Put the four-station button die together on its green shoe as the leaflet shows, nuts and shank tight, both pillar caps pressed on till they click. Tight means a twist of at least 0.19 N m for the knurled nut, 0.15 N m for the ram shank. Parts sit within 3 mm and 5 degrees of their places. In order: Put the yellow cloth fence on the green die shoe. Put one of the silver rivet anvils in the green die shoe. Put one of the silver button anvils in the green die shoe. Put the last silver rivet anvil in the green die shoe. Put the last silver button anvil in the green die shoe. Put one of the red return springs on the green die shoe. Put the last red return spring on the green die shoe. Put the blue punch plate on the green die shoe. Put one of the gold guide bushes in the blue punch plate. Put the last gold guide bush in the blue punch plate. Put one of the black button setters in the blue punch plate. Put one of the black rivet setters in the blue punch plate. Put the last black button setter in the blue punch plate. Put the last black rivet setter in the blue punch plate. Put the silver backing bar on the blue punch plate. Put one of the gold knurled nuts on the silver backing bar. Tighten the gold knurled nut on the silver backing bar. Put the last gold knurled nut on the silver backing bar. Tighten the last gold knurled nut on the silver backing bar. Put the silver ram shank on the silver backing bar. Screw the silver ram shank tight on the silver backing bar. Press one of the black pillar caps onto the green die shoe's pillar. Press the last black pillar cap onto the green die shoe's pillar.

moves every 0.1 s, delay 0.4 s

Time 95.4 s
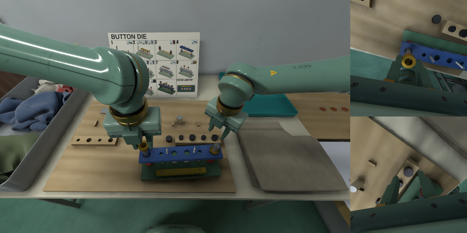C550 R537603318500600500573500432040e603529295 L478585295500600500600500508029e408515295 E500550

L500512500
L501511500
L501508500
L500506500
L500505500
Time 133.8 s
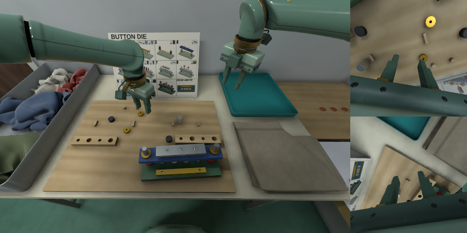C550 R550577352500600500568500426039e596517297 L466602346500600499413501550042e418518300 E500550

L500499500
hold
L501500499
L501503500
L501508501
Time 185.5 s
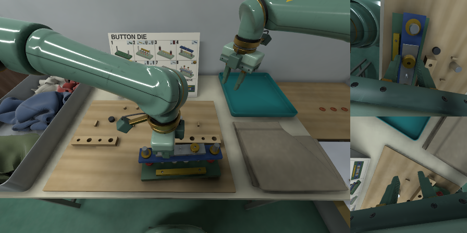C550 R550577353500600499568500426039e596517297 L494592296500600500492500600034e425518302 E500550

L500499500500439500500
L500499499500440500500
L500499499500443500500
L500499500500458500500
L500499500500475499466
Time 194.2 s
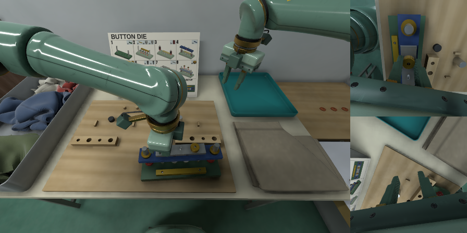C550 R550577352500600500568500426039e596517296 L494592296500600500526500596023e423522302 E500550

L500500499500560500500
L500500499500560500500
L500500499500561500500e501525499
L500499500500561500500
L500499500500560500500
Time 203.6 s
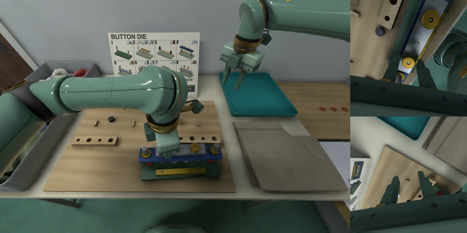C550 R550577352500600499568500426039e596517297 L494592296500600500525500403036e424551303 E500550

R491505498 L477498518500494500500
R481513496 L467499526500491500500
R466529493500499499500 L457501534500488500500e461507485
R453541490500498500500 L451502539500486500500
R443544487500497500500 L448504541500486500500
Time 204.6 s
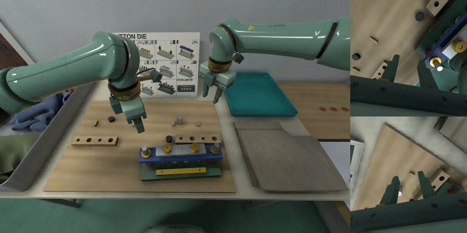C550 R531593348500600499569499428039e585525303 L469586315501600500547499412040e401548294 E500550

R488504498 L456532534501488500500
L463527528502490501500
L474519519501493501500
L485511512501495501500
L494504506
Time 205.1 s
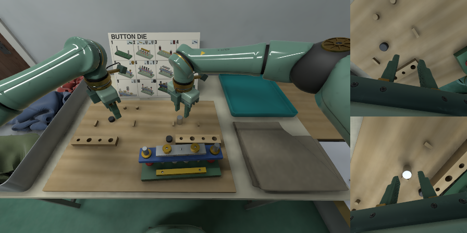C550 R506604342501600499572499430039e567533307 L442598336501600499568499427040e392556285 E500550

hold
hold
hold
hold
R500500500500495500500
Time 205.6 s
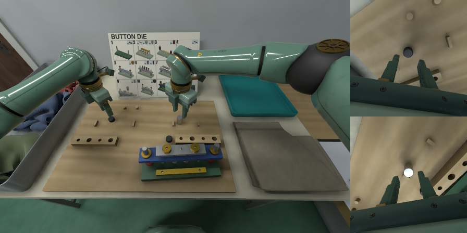C550 R505605342500600499572500430039e566533307 L429607345500600500577500436040e392561284 E500550

R500502500500491500500
R500509500501492500500
R500517500500495500500
R499520500500498500500
R499518500
R500513499
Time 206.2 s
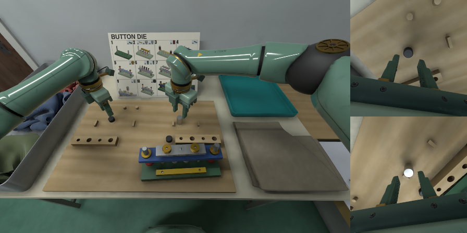C550 R505605342500600499576500435039e565533307 L429607345500600500577500436040e392561284 E500550

R501508500
R501504500
R501501499500500500461
R500500499
hold
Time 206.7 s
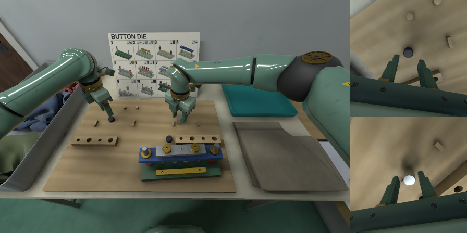C550 R504614342500600500579500438039e564538307 L429607345500600500577500436040e392561284 E500550

hold
R500499500
R500495499
R500489497500499500500
R500479491500493500500
R500470482500485500500
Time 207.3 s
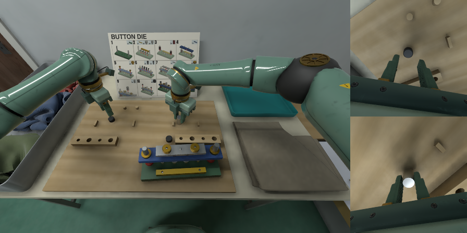C550 R505615343500600500579500438024e564539307 L429607345500600500577500436040e392561284 E500550

R499462468500474500500
R498456454500464500500
R497452445499455500500
R497452441499450500500e513465491
R499462441499450499500e509473492
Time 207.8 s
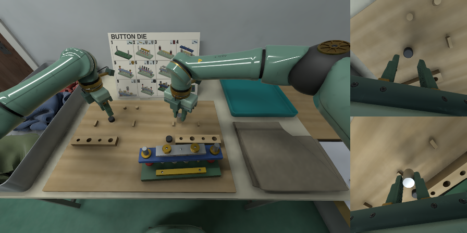C550 R505606337500600500587500451024e567533307 L429607345500600500577500436040e392561284 E500550

R501475444499453499500e505479493
R501488455499462499500 Le501503500
R500495467499472500500
R500500481499483500500
R500499492500492500500
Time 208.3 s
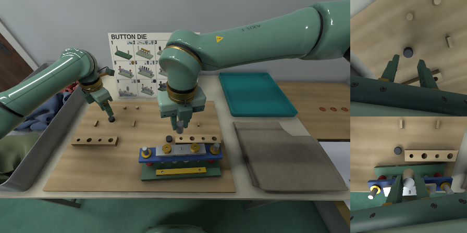C550 R504584309500600501595500531024e575516304 L429607345500600500577500436040e392561284 E500550

hold
hold
R500499499
hold
hold
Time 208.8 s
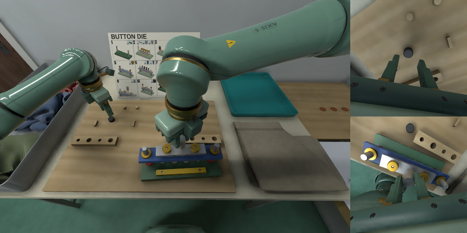C550 R504582297500600500578500563024e575512302 L429607345500600500577500436040e392561284 E500550

R501502499
R501505499
R501506499
R500505499
R500503499
R500502499
R500502499
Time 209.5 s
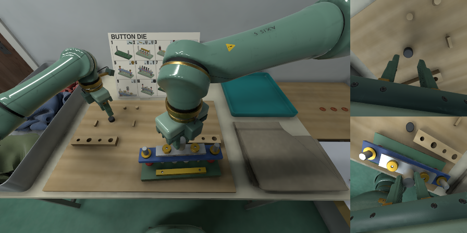C550 R504584297500600500578500563024e575513302 L429607345500600500577500436040e392561284 E500550

R500502499
hold
hold
hold
R500501499
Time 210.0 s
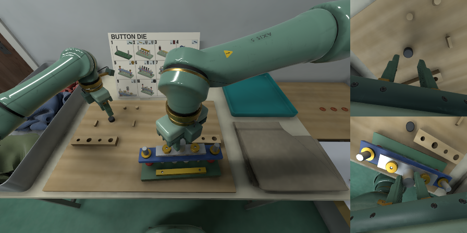C550 R504586297500600500578500563024e575514303 L429607345500600500577500436040e392561284 E500550

R501502499500504500500
R501502499500524500500
R501501499500546500500
R501501499500558500500
R501501499499560500500
R501501499500560500500
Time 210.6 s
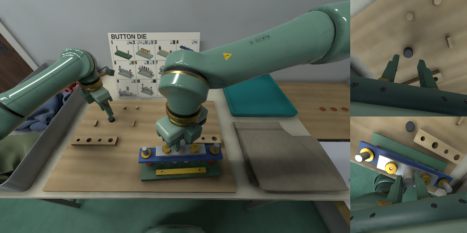C550 R504587297500600500579500562024e575515303 L429607345500600500577500436040e392561284 E500550

R501501499500561500500
R501501500500561500500
R501501500499561500500
R501501499500561500500
R501501499500560499500
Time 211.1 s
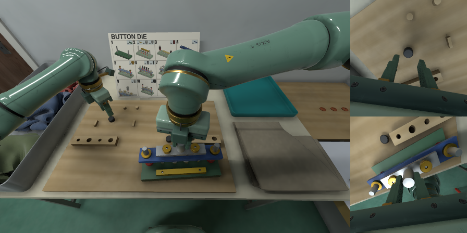C550 R505587297500600500595500470024e576519304 L429607345500600500577500436040e392561284 E500550

R502501499500560500500e501518502
R502501499500561500500
R501501499499561500500
R500501499499561500500
R500501498500561500500
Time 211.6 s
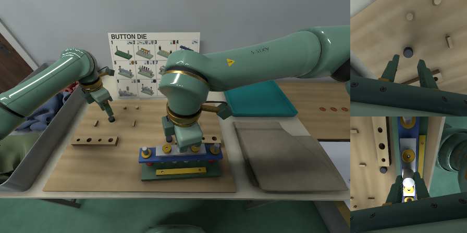C550 R505587297500600500517500401024e576525305 L429607345500600500577500436040e392561284 E500550

R500501498500561500500
R500501498499560500500
R500501498499560500500
R500501498500561500500e498523500
R500501498500561500500
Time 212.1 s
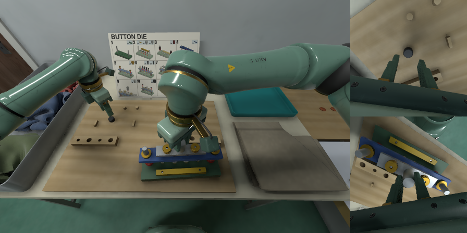C550 R505587296500600501420500440024e576534306 L429607345500600500577500436040e392561284 E500550

R499501498499561501500
R499501499499561501500
R499501499499560500500e497515499
R499500499499557500500
R500500498500543500500
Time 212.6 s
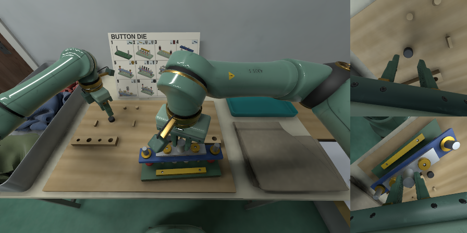C550 R505587296500600501410500544024e575543306 L429607345500600500577500436040e392561284 E500550

R500501498500526500514
R500501499500512500509
R501500500
R501499500
R501499499500496500500
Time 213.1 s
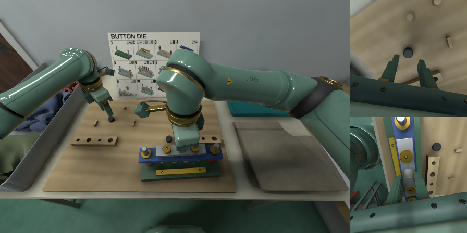C550 R504587296500600501487500599024e574550305 L429607345500600500577500436040e392561284 E500550

R500499499500476500500
R500499500500454500500
R500499500500442500500
R500499500500440500500
R500500499500440500500
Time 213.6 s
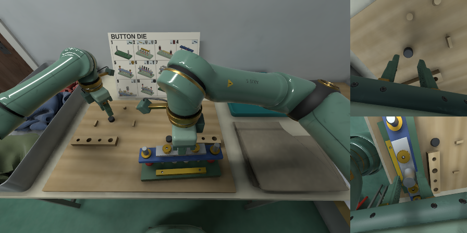C550 R505587296500600500496500600033e574551305 L429607345500600500577500436040e392561284 E500550

R500500499500440500500
R500499499500440500500
R501499500500440500500
R501500500499440500500
R500500499499440500500
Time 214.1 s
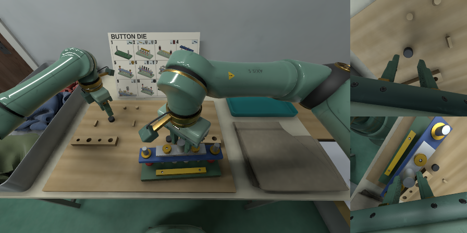C550 R505587296500600501415500552033e576541306 L429607345500600500577500436040e392561284 E500550

R500499499500440500500
R500498499500440501500e501489499
R500498499500440501500
R500499500500440500500
R500499500500440500500
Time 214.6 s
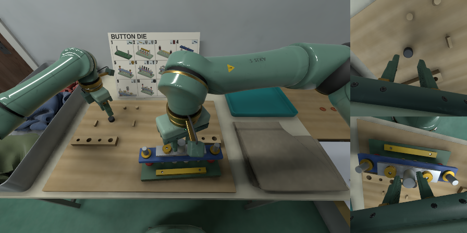C550 R505587296500600500415500448033e576532306 L429607345500600500577500436040e392561284 E500550

R499499500500440500500
R499500500500440500500
R500500500500440500500
R500499500500440500500
R500499500500440500500
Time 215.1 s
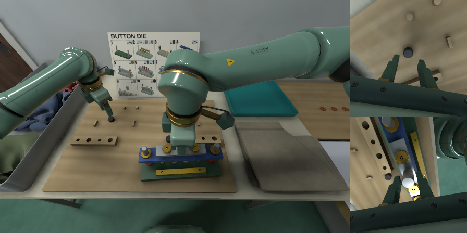C550 R505587296500600500508500400033e576524305 L429606345500600500577500436040e392561284 E500550

R500500500500440500500
R500500499500440500500
R501500499500440500500
R501499499500443500500
R500499500500457500500
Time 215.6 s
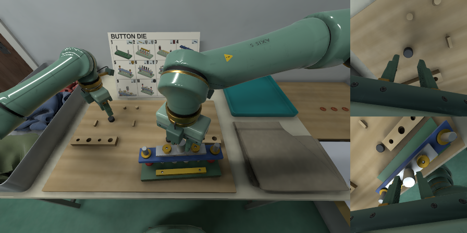C550 R505587297500600500592500462033e575517304 L429606345500600500577500436040e392561284 E500550

R500499500500474500467
R500499500500489500500
R500499499
hold
hold
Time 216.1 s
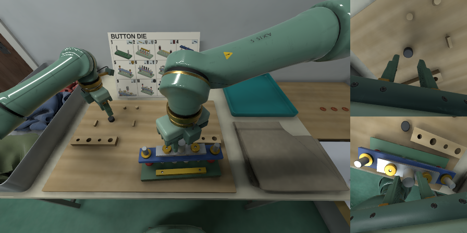C550 R505587297500600500582500557033e574513302 L429606345500600500577500436040e392561284 E500550

hold
R500499499500524500500
R500499499500549500500
R500499499500559500500
R500499499499560500500e502513503
R500499499499560500500
R500499499500560500500
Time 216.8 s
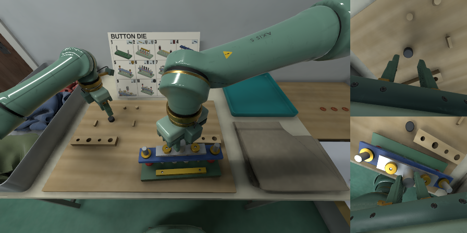C550 R505587297500600500584500555024e574513302 L429606345500600500577500436040e392561284 E500550

R500500499500560500500
R500500499500560500500
R500499499500561500500
R500499499500560500500
R500499499500560500500
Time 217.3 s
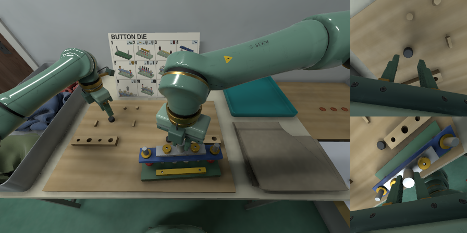C550 R505587297500600500587500451024e575519304 L429607345500600500577500436040e392561284 E500550

R500500499500560500500
R500500499500560500500e502517502
R500500499500560500500
R500500500500561501500
R500500500500561500500
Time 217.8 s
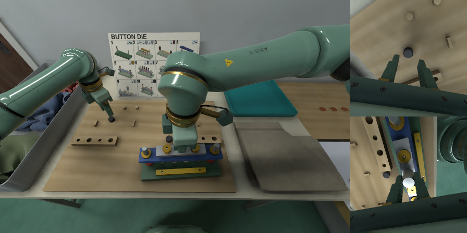C550 R505587297500600500496500400024e576525305 L429607345500600500577500436040e392561284 E500550

R500500500500560500500
R500500499500560500500
R500501499500560500500
R500501499500560500500e498521500
R500501499500560500500
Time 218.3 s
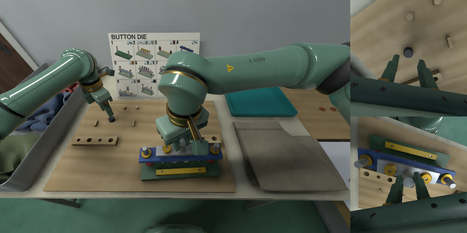C550 R505587297500600500409500459024e576533306 L429607345500600500577500436040e392562284 E500550

R500501499500560500500
R500501499500560500500
R500501499500557500500
R500501499500543500500
R500501499500526500514
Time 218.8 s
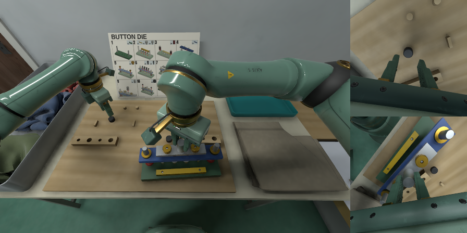C550 R505587297500600500422500562024e576542306 L429607345500600500577500436040e392561284 E500550

R500501498500511500509
R500500499500503500500
R500499499
R500499499500495500500
R500500499500475500500
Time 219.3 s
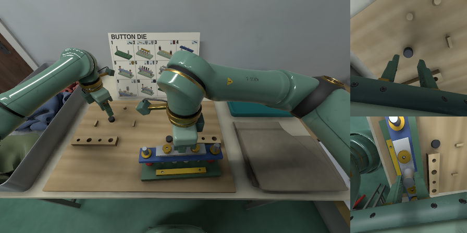C550 R504587297500600500496500600029e574550305 L429607345500600500577500436040e392561284 E500550

R500499500500453500500e503488502
R500499500500442500500
R500499499500440500500
R501499499500440500500
R500499499500440500500
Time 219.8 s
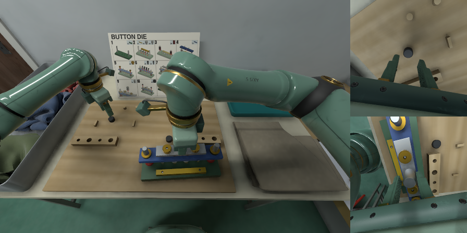C550 R504588296500600500484500599033e574549305 L429607345500600500577500436040e392561284 E500550

R501499500500440500500
R501499500500440501500
R501499500500440501500
R500499499500440500500
R500499499500440500500e499487499
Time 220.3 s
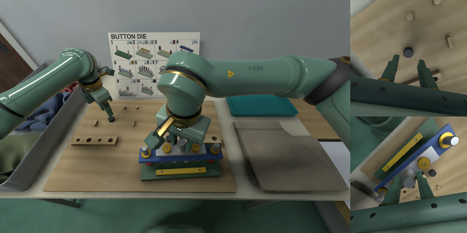C550 R505587296500600500405500532033e576539306 L429606345500600500577500436040e392561284 E500550

R500500499500440500500
R500500500500440500500
R500499500500440500500
R500499499500440500500
R500499499500440500500
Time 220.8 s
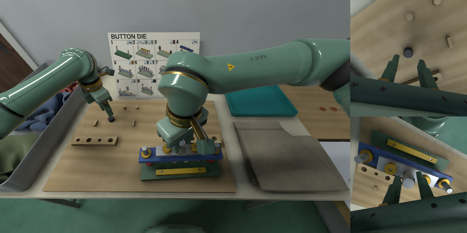C550 R505587296500600500428500430033e576530306 L429607345500600500577500436040e392561284 E500550

R500499500500440500500
R500499500500440500500
R500500500500440500500
R500500500499440500500
R500500500499440500500
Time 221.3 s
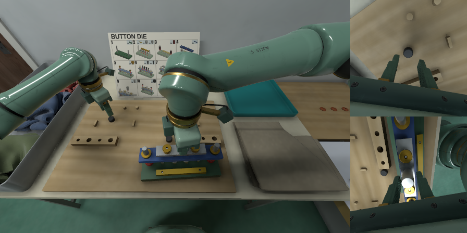C550 R505587296500600500530500404033e576522305 L429606345500600500577500436040e392561284 E500550

R500499500500440500500
R499499499500440500500
R500499499500443500500
R500499499500457500500
R500499500500474500467
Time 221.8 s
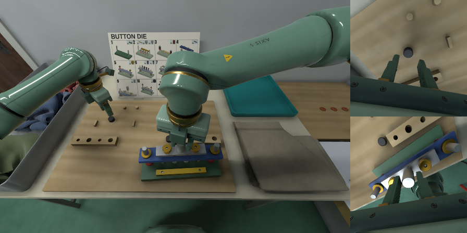C550 R505587297500600499599500483033e575516303 L429606345500600500577500436040e392561284 E500550

R500499499500489500500
hold
hold
R500499499500500500500
hold
